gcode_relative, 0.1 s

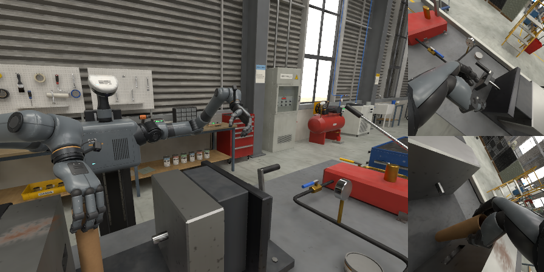R 648 -94 268, 8 -19 -98, 89 45 -1, 39, tips 16 20 123, 26 76 125, 6 75 124, -15 69 121. L 464 508 393, 34 -76 -56, -68 -61 41, 47, tips 17 -16 124, 26 -78 125, 6 -80 124, -15 -79 121. Camera 1129 -44 549, -85 48 -22, 50 87 -2

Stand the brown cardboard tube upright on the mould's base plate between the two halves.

T1 G91 G1 X7.2 Y-6.2 Z0.2 A0.0 B0.0 C0.0 S24.4
T2 G91 G1 X2.9 Y2.0 Z-3.8 A-1.6 B0.3 C1.2 S42.6
T2 M100 (thumb) 0.2 -6.2 -0.2
T2 M100 (index) -0.1 3.2 -0.1
T2 M100 (middle) 0.0 0.9 -0.2
